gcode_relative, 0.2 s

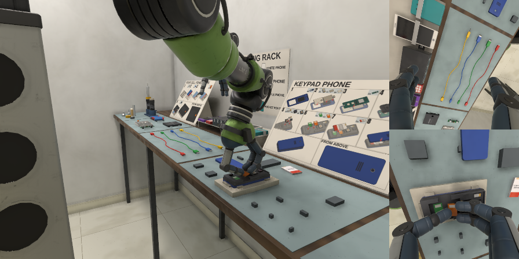R 354 -135 34, 22 -6 -97, 94 -26 23, 6, tips 0 -12 129, 12 10 130, -12 10 131. L 636 237 218, -10 0 -100, -100 0 10, 126, tips 0 75 145, 12 -74 147, -12 -74 147. Base. Camera -132 -477 280, 66 72 -21, 74 -68 -2

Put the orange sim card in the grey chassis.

T1 G91 G1 X0.6 Y0.3 Z-0.3 A0.0 B0.0 C0.0 S0.0
